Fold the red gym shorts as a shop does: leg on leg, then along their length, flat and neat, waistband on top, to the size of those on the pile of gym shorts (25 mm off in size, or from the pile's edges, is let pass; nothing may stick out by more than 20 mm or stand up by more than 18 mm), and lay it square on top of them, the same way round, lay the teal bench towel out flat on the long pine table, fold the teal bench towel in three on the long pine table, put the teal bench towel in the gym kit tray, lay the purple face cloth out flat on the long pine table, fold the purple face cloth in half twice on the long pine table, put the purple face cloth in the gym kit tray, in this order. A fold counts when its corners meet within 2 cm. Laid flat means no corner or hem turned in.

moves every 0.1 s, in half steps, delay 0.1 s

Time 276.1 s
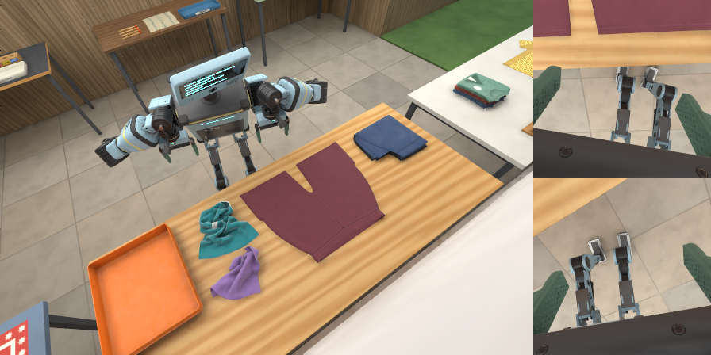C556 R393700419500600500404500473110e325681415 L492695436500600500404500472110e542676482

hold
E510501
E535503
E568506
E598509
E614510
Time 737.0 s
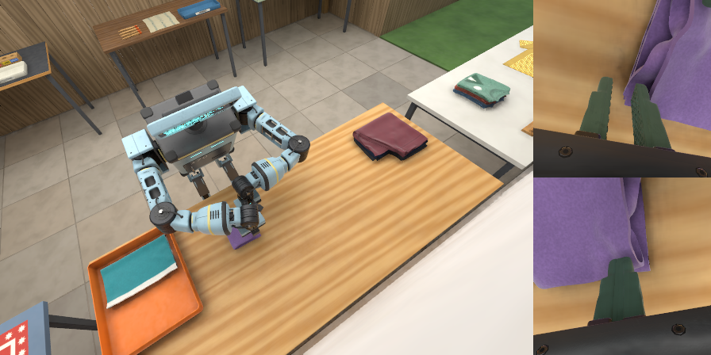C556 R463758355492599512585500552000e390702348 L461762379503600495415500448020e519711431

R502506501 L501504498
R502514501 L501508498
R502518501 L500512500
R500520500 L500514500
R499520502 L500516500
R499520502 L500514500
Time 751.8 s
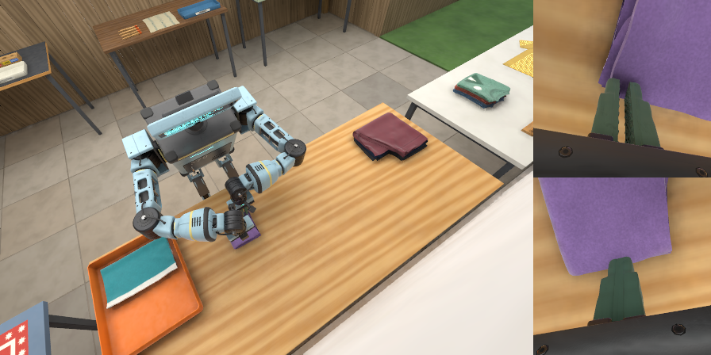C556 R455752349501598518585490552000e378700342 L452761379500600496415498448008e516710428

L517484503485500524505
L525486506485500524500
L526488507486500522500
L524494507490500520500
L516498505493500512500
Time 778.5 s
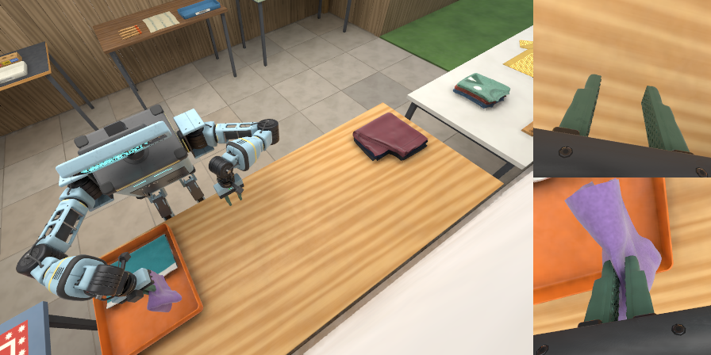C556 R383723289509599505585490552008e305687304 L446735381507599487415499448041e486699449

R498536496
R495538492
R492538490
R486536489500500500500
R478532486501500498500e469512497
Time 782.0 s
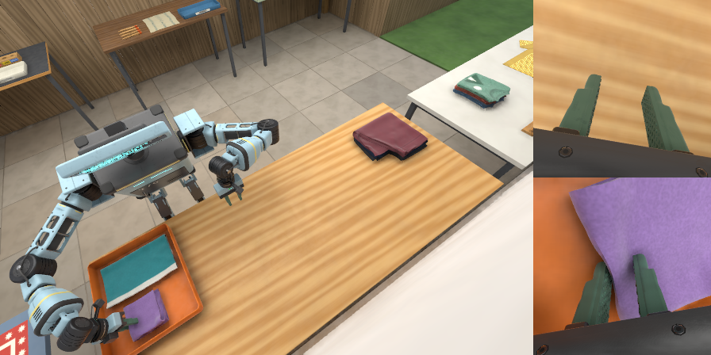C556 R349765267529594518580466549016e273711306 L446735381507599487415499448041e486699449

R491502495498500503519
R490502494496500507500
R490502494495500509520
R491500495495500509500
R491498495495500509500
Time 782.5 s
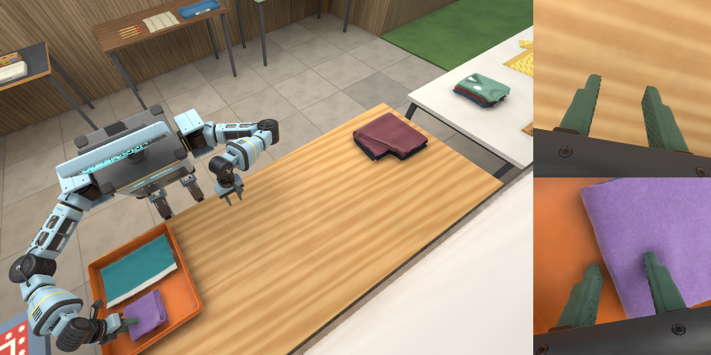C556 R346766266524596515582471550044e273710306 L446735381507599487415499448041e486699449

R493498496
R497500498498500503500
hold
hold
hold
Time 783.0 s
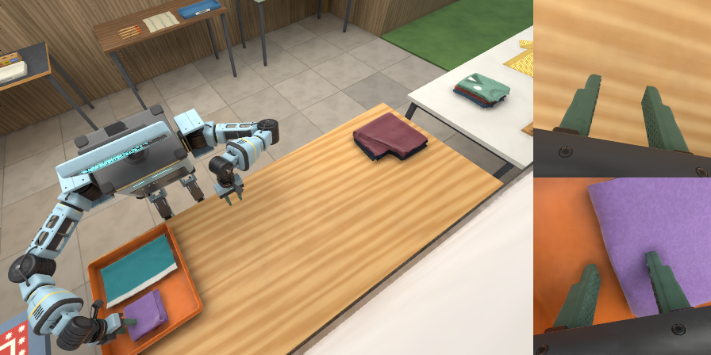C556 R345765265521597513583476551044e273709306 L446735381507599487415499448041e486699449

hold
R502500501
R502502501
hold
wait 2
R499480502498500503500e498482499
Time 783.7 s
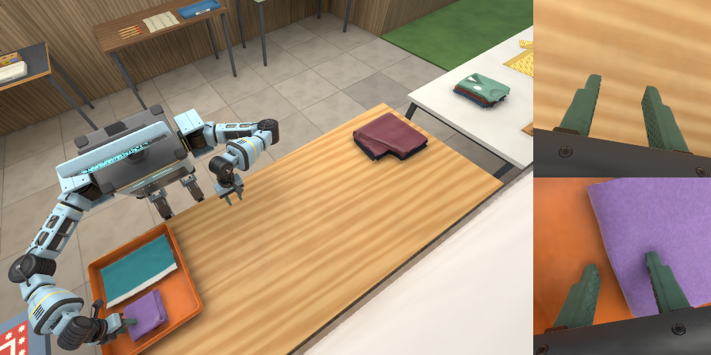C556 R345766265521597513583476551044e274710306 L446735381507599487415499448041e486699449

R501458503496500507503
R505448503494500510503
R512452503492500514492
R530456504492500514500
R550460507492500514494
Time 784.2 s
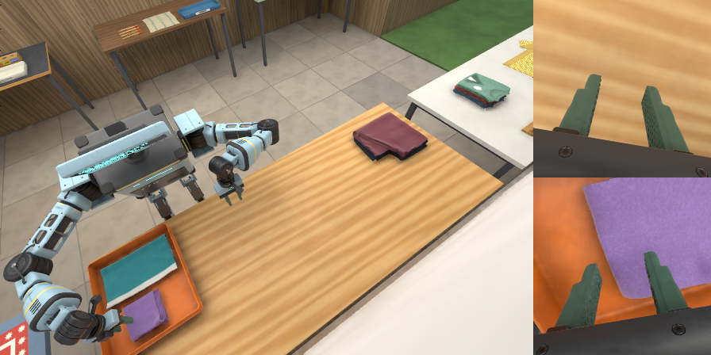C556 R348754266512599507585487552039e278703304 L446735381507599487415499448041e486699448

R560466509491500515500
R565470509491500515494
R559476510491500515500e573472496
R554478512491500515496
R548484510492500514500
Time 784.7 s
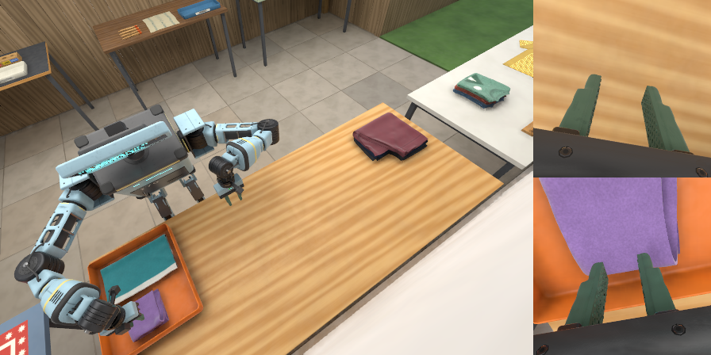C556 R364746269497600498585503552026e296696303 L446735381507599487415499448041e486699448

R541490509493500512500
R526496504
R508498502496500502500
R500500500
hold
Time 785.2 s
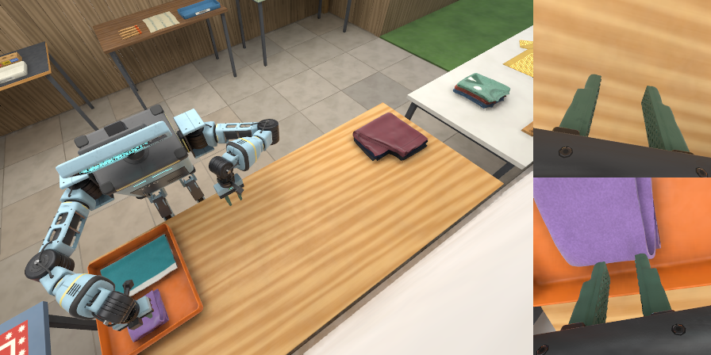C556 R370745270491599494585510552026e304695303 L446735381507599487415499448041e486699449

R502500504
R503502518496500507500
R505504534492500514503
R506506548489498519500
R503508553488500523495
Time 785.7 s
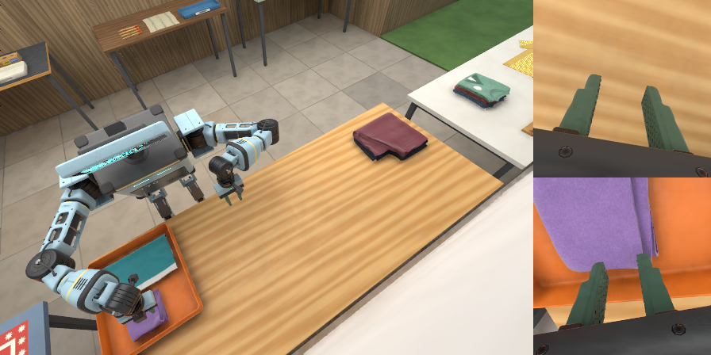C556 R371745276483598489583520551029e306694304 L446735381507599487415499448041e486699449

R503514553487500525500e534488506
R501520548485500524500e537478509
R500526547485500524500e540478511
R498532546486500522500e542480512
R498534538489500519500e539478512
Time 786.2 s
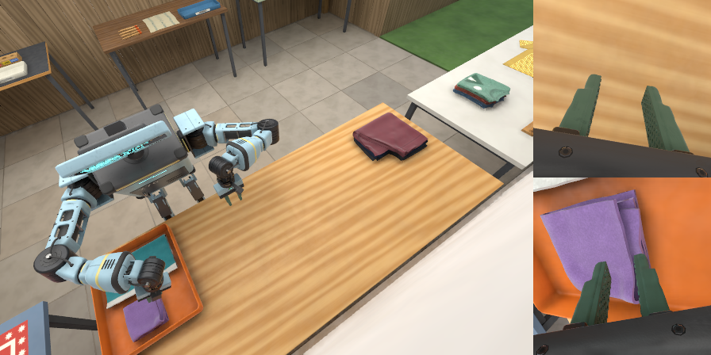C556 R371751290462589476576545547024e316690306 L446735381507599487415499448041e486699449

R498532529491500515500e539486512
R500518516495500509500e526490511
R499508506e508498502
hold
hold
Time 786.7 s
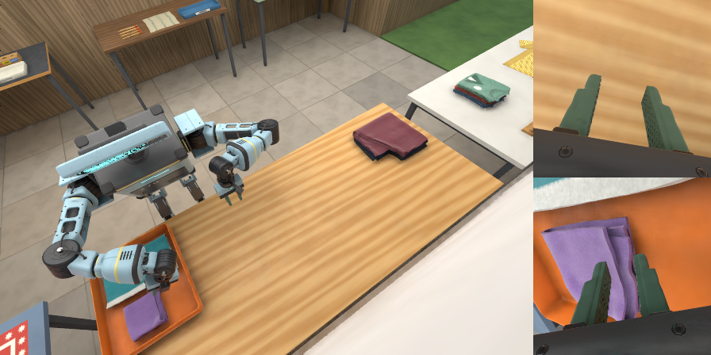C556 R371756294456585472573552545024e321688308 L446735381507599487415499448041e486699449

R501496498499508497505
R504492498499516495500
R504490498500522493500
R504490498498524492503
R505490496498524492500
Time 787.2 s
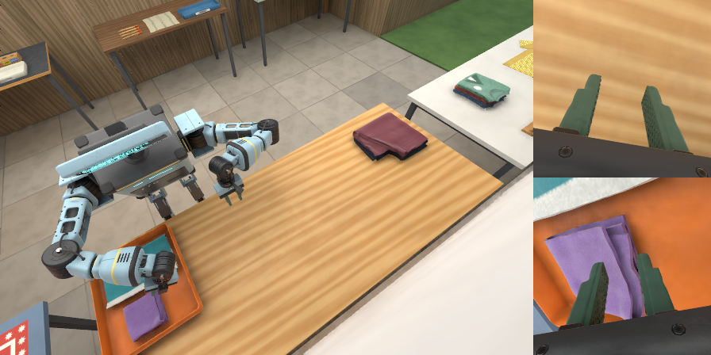C556 R372754293457587478581549533032e321688308 L446735381507599487415499448041e486699449

R505490496499526490504
R505490496499528490500
R503492495497528489504
R503494495497528489500
R506494494498530487504e494498499
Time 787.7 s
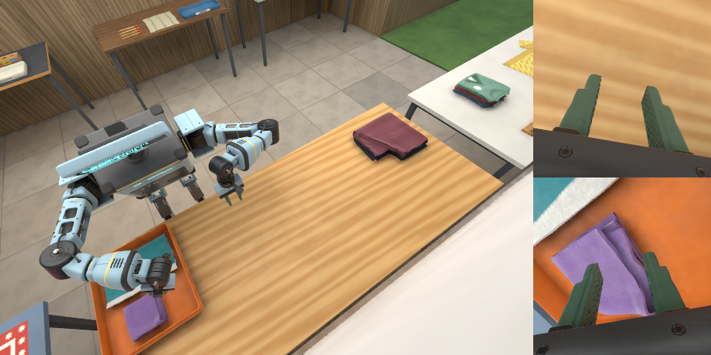C556 R373752292461591487591541510040e319688307 L446735381507599487415499448041e486699449

R507494493498532487500e494496499
R505494491497532489505e494496499
R504496490497532489500
R502498492498534487506
R502502492497534486500
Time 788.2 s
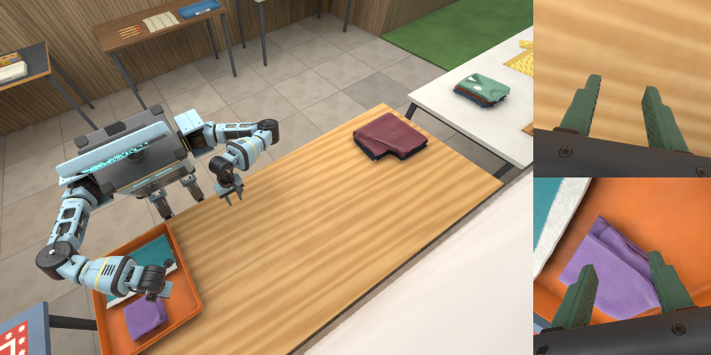C556 R374750290469595496593530481055e316688306 L446735381507599487415499448041e486699449

R504502490497532486506
R504502490498532487500
R504502490498532487506
R504502490497532489500
R501502491497532489505
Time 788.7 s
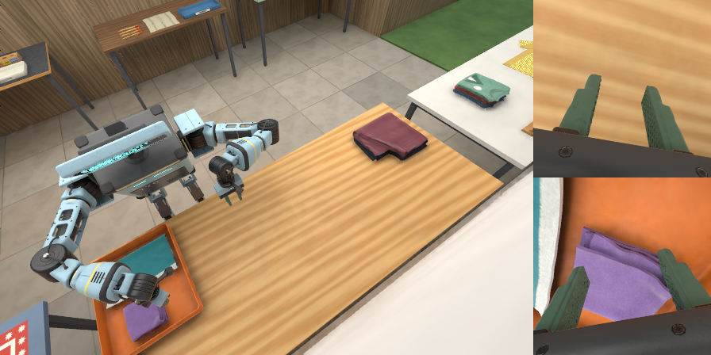C556 R375751287480598501586519452067e312690305 L446735381507599487415499448041e486699449

R501504491497530489500e479500496
R500504493497528489505e479500496
R501504491499528490500
R502506492499526490503
R501512494499524490500
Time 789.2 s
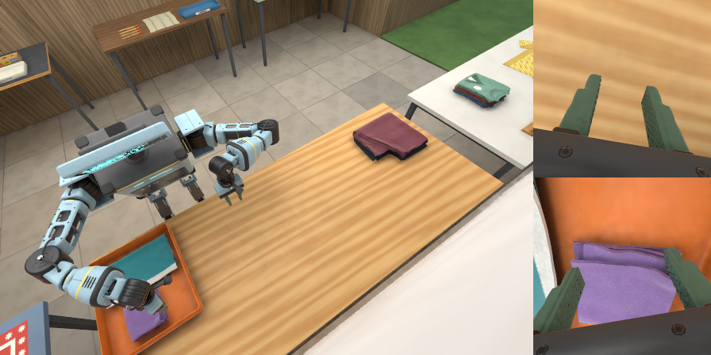C556 R375752285490599504571510431080e307691304 L446735381507599487415499448041e486699448

R501518494499522490500
R501532494498520492500e488512497
R503542495499516495500e494514499
R502530497499510497500
R501512498498504499505
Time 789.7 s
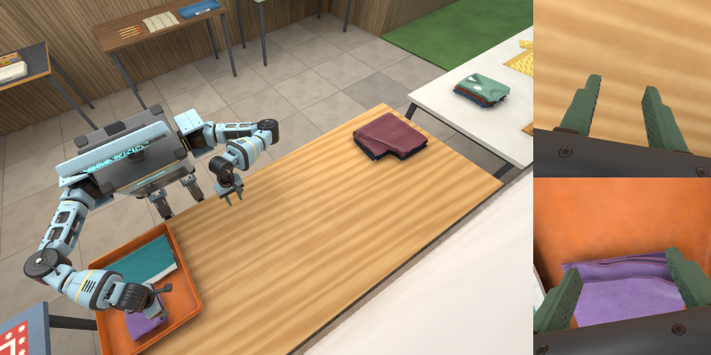C556 R376760283497600504559505420080e304694303 L446735381507599487415499448041e486699449

hold
R500498500500500500497
hold
R500500500
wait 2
R500506500
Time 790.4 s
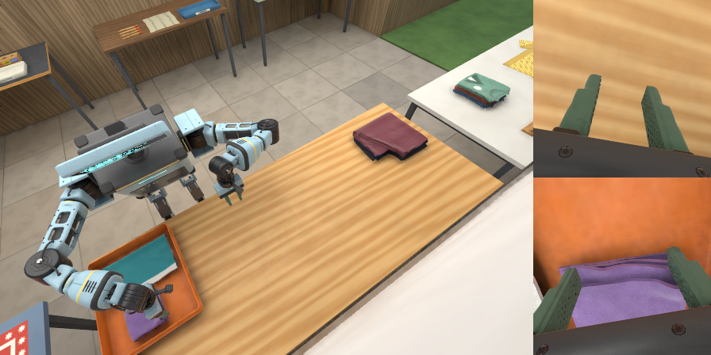C556 R376760283497600503559504419082e304694303 L446735381507599487415499448041e486699449

R500512500
R498516499
R498516496
R493514496
R493514496
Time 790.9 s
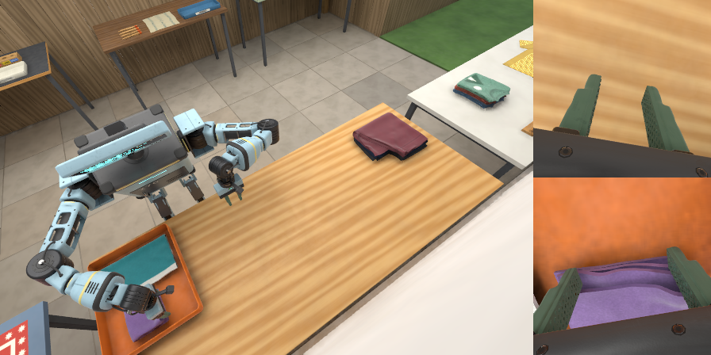C556 R375763283497600503559504419082e304696303 L446735381507599487415499448041e486699449

R495514497
R497514498
R498514499
R497514501
R497510501
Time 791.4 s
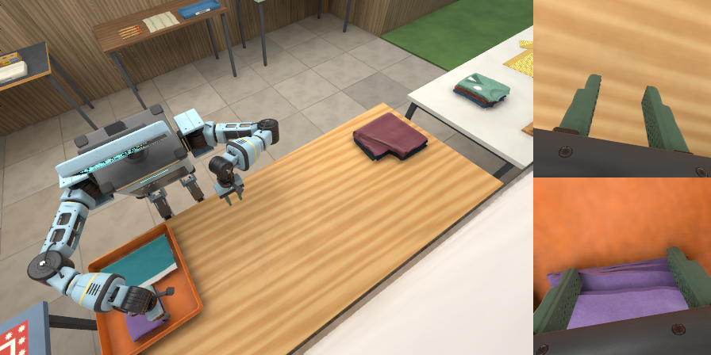C556 R374767282497600503559504419082e303698303 L446735381507599487415499448041e486699449

hold
hold
R496506502500498500505
R495506504500498500509
R495506504
R495506504500500500505
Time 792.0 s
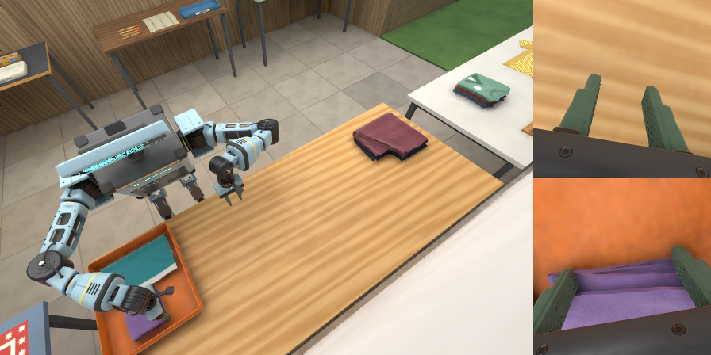C556 R374767283498600503560504420091e302698303 L446735381507599487415499448041e486699449

R494504506
R494504506502500501505
R494504506
R495504504
hold
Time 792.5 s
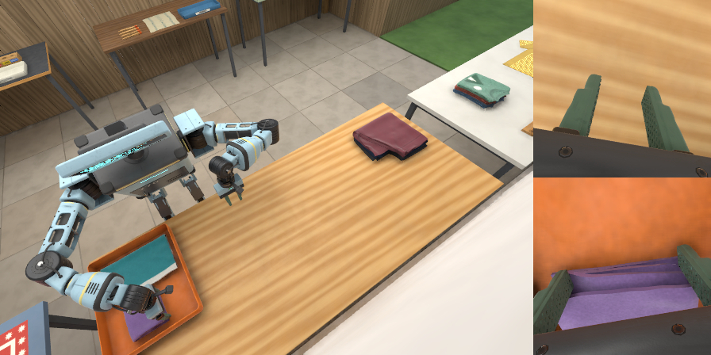C556 R373767284498600503560504420100e301698303 L446735381507599487415499448041e486699449

hold
R498498503
R500494504
R504490505
R507486504502500501500
R509482505
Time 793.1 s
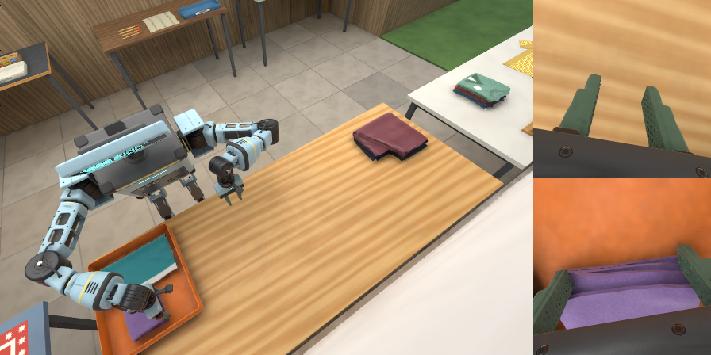C556 R374765284497600504560505420100e302697303 L446735381507599487415499448041e486699449

R507480504
R506480501e506482501
R505482499498500499500e502486501
R504484498e502488501
R501486498e502490501
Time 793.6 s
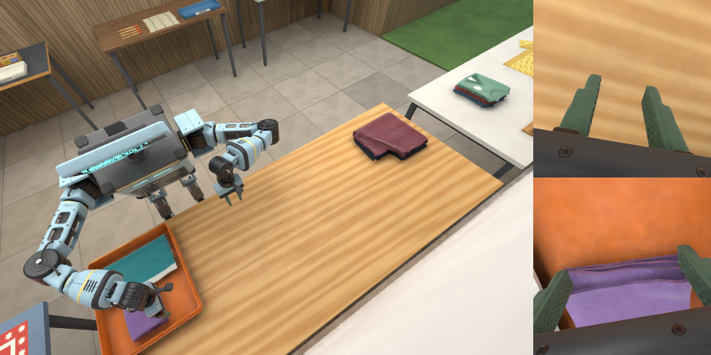C556 R375760285497600503560504420100e303694303 L446735381507599487415499448041e486699448

R501490498e500498500
Re500500500
hold
hold
R503492502497508501494
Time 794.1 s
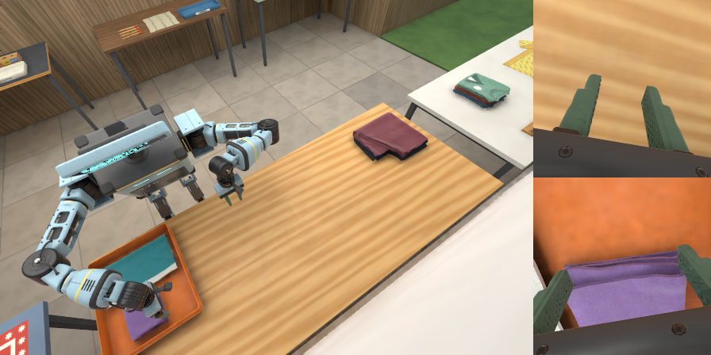C556 R375758285497600503560504420100e303693303 L446735381507599487415499448041e486699449

R507482504493518500487
R506476506492522502500
R501476505492522502494
R499484506492524502500
R497492505490526501495
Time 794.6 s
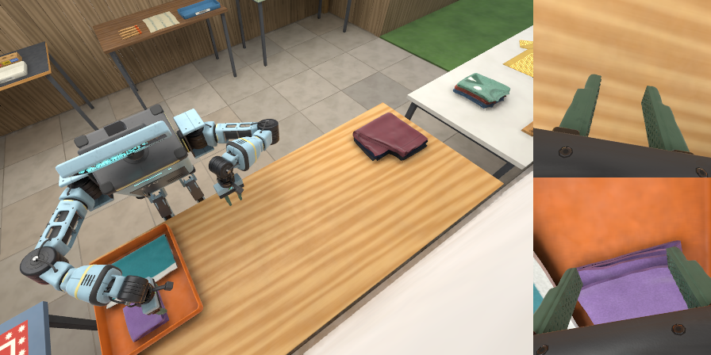C556 R376753286496600497545499411081e303689304 L446735381507599487415499448041e486699449

R496498507490528501500
R494500506489528503495
R494500506489530503500
R493500507489532503495
R492500509489532503500e505486503
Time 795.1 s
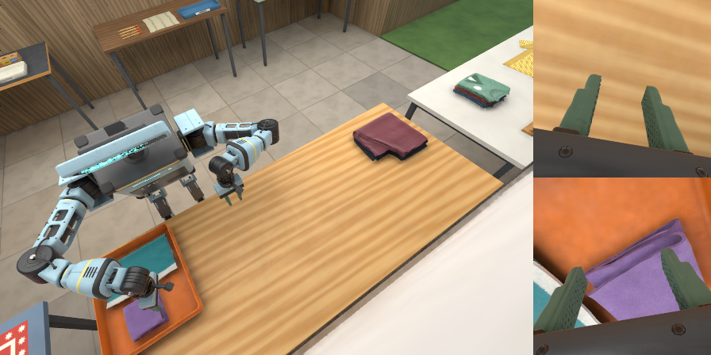C556 R375753287493599489520490402066e303687304 L446735381507599487415499448041e486699449

R492500509489532503494
R493500507487532502500
R491498506487534502494
R490500508489534503500
R492500509488534504495
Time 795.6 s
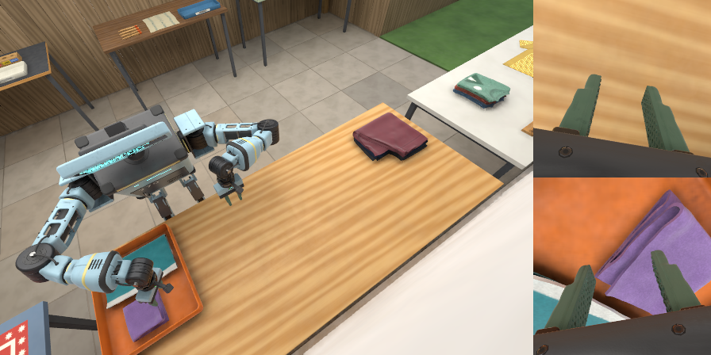C556 R373753290486597481489480403054e305685305 L446735381507599487415499448041e486699448

R492498509486534503500
R492498509487534502495e516486505
R493500507489534503500e516488505
R494502506489532503496
R494504506489532503500
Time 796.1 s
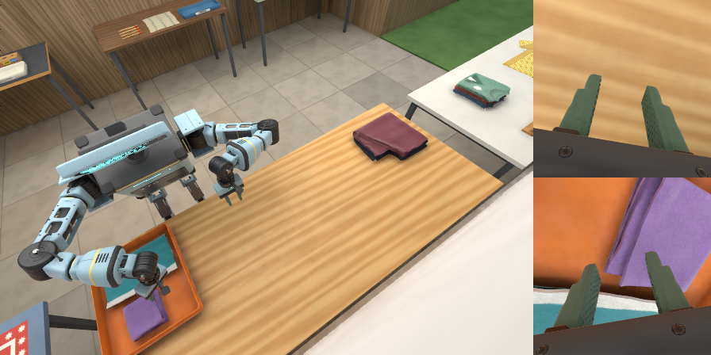C556 R371753292476594476460468414040e309683306 L446735381507599487415499448041e486699449

R493504507489532503496
R491506506489530503500
R491506504489530503496
R489506503489528503500
R491506504490526501497
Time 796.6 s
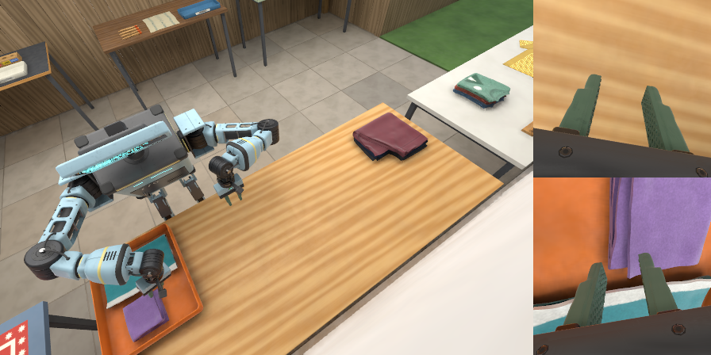C556 R368754293467591474439459433032e312683306 L446735381507599487415499448041e486699449

R492506505490524501500
R493506503492524502497
R493506503492522502500e512500503
R493506503493518503500
R496502502497510501500
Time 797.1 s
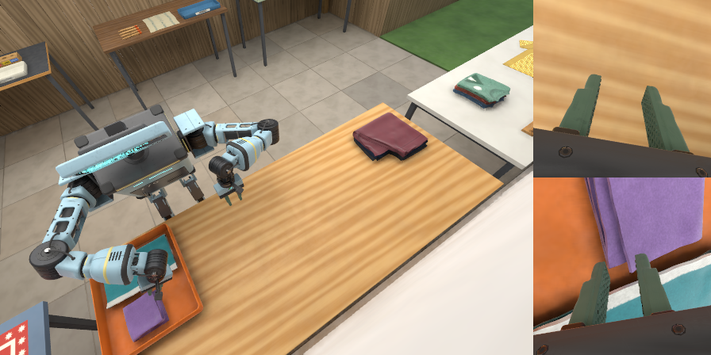C556 R366756294460588475427453451026e315684307 L446735381507599487415499448041e486699449

R498500499500504500500
R500500500
hold
R500502500
R497504498
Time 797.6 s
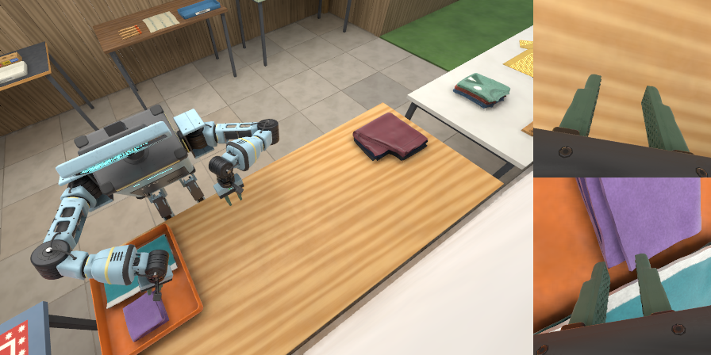C556 R366756294459588475425452454026e315684307 L446735381507599487415499448041e486699449

R493506496
R489508495
R487508494
R487508494
R488510493
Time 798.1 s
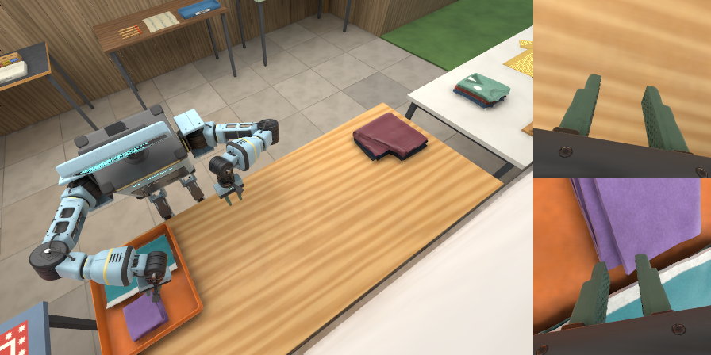C556 R364758293459588475425452454026e313685306 L446735381507599487415499448041e486699449

R488512493
R488512493500500500503
R488510493
R491510492500500500495
R493510493
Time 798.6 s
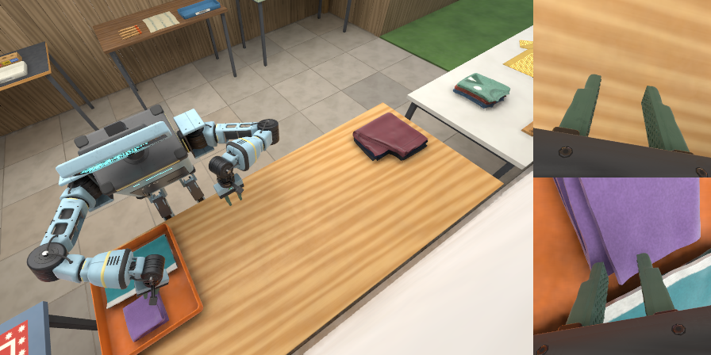C556 R360761291459588476425452454029e310687305 L446735381507599487415499448041e486699449

R493508496
hold
R498502499
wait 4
R497502501500500500494
R496506500500500500489
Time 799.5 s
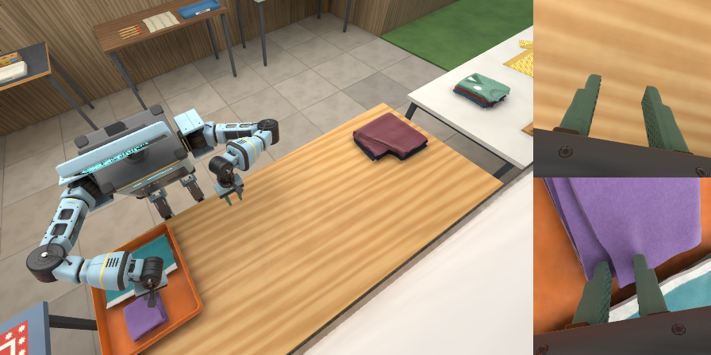C556 R359762290459588475425452454022e309687305 L446735381507599487415499448041e486699449

R496506500
R498506499500500500497
R498504499
R500504500500500500497
Re502496501
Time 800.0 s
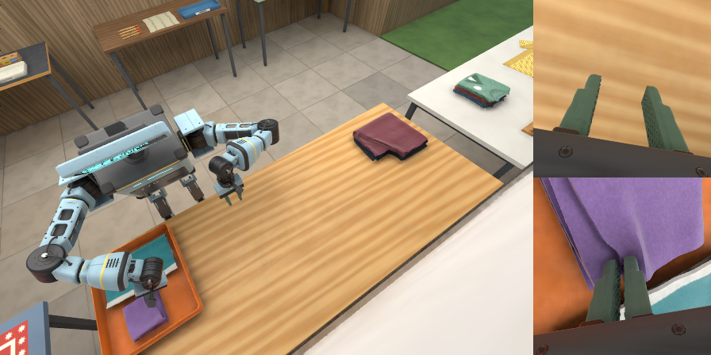C556 R359763290459588476425452454002e309688305 L446735381507599487415499448041e486699449

hold
hold
hold
hold
R502498501
R503494499
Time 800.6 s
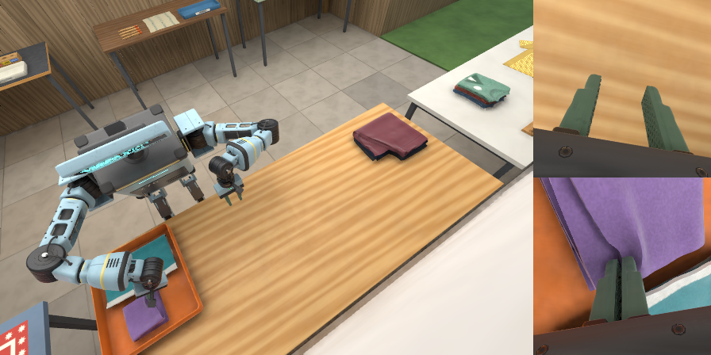C556 R359764290459588476425452454002e309688305 L446735381507599487415499448041e486699449

R504492498
R504494500
R506496501
R508498502
R510498504
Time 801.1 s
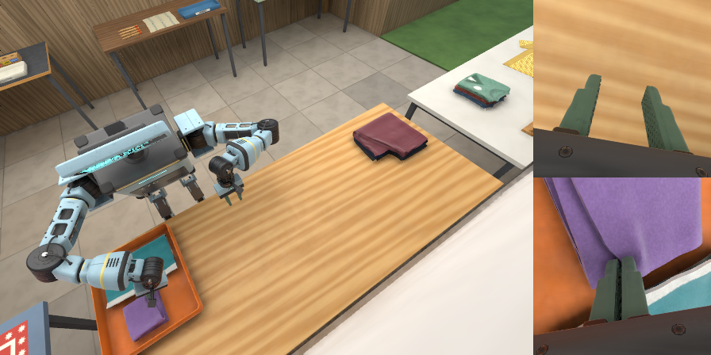C556 R360762290459588476425452454002e310687305 L446735381507599487415499448041e486699449

R510498504
R512500503
R514500504
R513500506
R510500506
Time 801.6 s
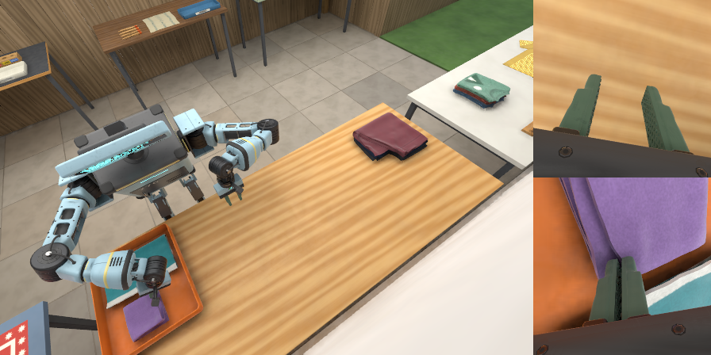C556 R363762291459588476425452454002e313688306 L446735381507599487415499448041e486699449

hold
hold
hold
hold
hold
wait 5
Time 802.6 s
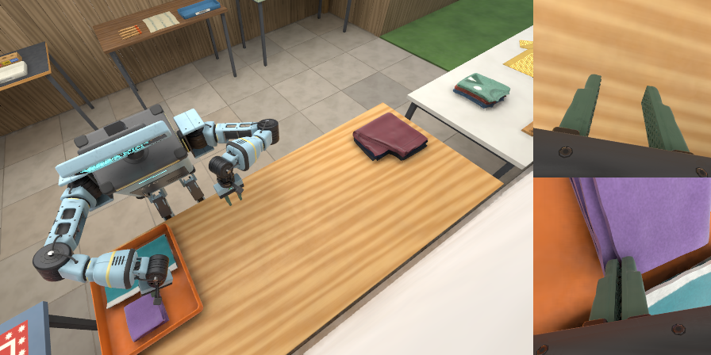C556 R364762292459588476425452454002e314688306 L446735381507599487415499448041e486699449

hold
hold
hold
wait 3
R501498498500500500515
R501496498500500500516
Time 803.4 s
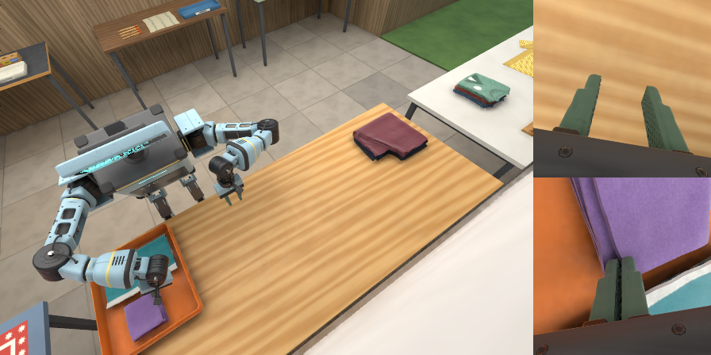C556 R364762292459588476425452454002e314688306 L446735381507599487415499448041e486699449

R500494500
R502494501500500500512
R502492501
R505490503
R506488506502500497500
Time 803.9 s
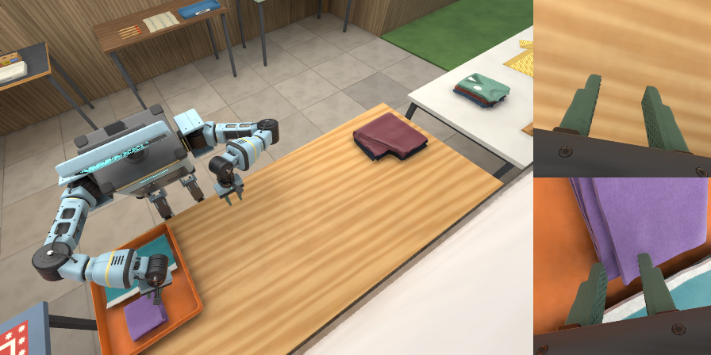C556 R364760292459588475425452454030e314687306 L446735381507599487415499448041e486699449

R509488508503500495500
R512488507504500493500
R516488508504500493500e501488503
R516488508503500495500
R515488507502500497500
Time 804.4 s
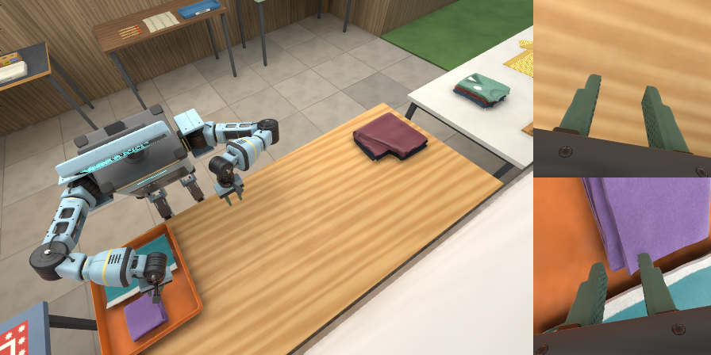C556 R368757294464591478423458452030e314685306 L446735381507599487415499448041e486699449

R509494505502500497500
hold
hold
hold
R495500497503500495495
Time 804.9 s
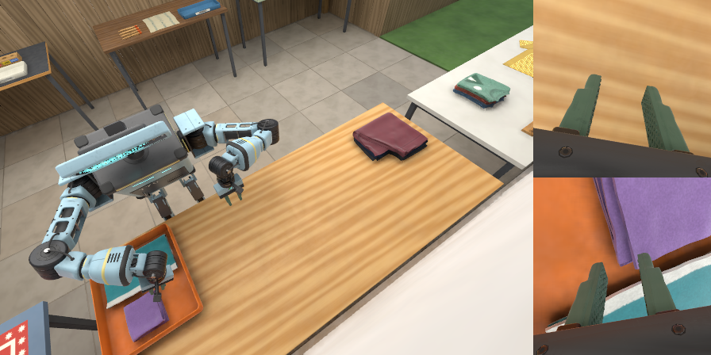C556 R369756295465591479422460452030e314684306 L446735381507599487415499448041e486699449

R486498496506500490490
R482498496509500485500
R482498496510500483494
R483498497511500481500
R482500498513500480496
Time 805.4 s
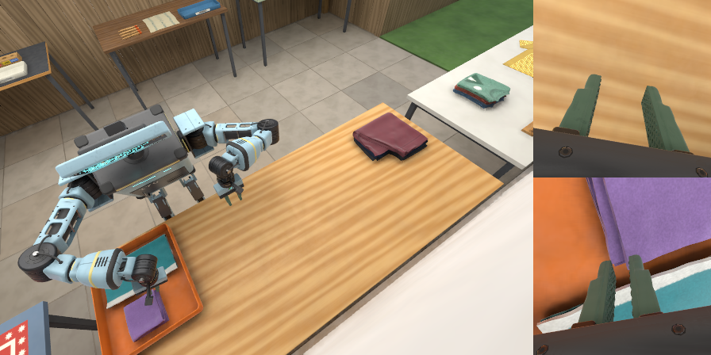C556 R365755294477596486418472450014e302685304 L446735381507599487415499448041e486699449

R480502497513500480500
R477502495511500481500
R478508494510500483500
R483518494510500483500
R489524495508500486500
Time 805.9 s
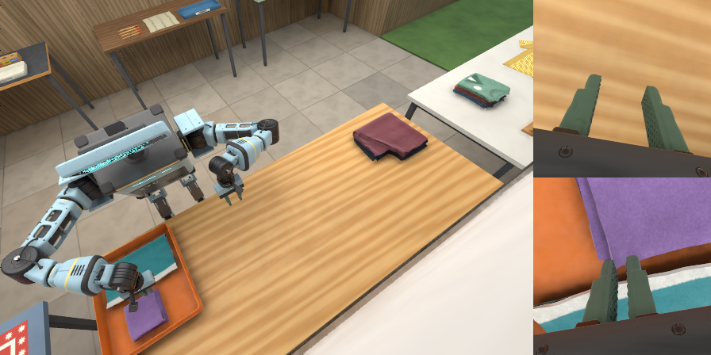C556 R360756293494600496415493448010e286690304 L446735381507599487415499448041e486699449

R496524500505500491503
R504522500503500495500e496506500
R509524501503500499495
R510522499
R509522501500500500500
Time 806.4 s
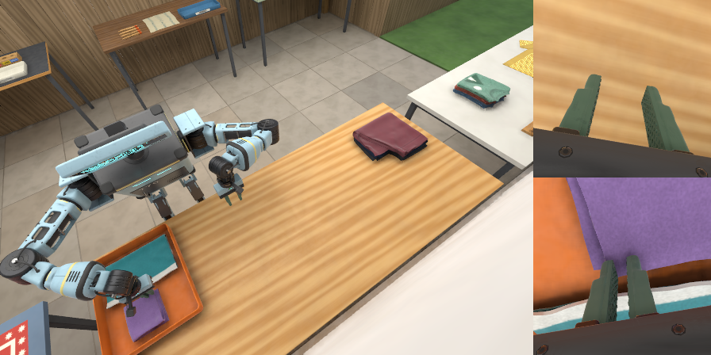C556 R360763293500600501415500447007e286693303 L446735381507599487415499448041e486699449

R504520500498500499497
R502520501
R500514500500500500508
hold
hold
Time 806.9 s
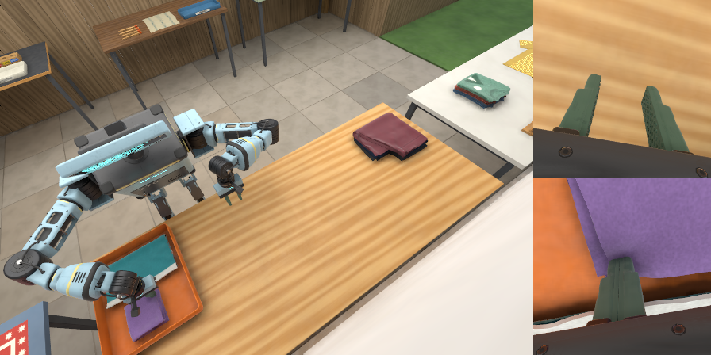C556 R361766293501600500415500447004e287694303 L446735381507599487415499448041e486699449

hold
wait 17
R496496500
R496482500
R497472498
R500468496
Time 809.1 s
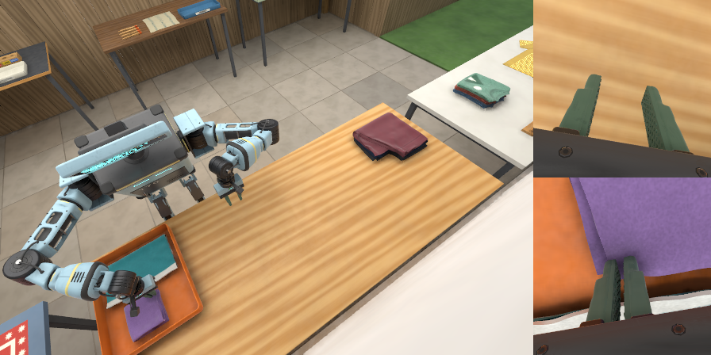C556 R361763293500600500415500447006e286693303 L446735381507599487415499448041e486699449

R503468488
R509470477
R515474464e522488499
R521482454e527490498
R525490452e536496499
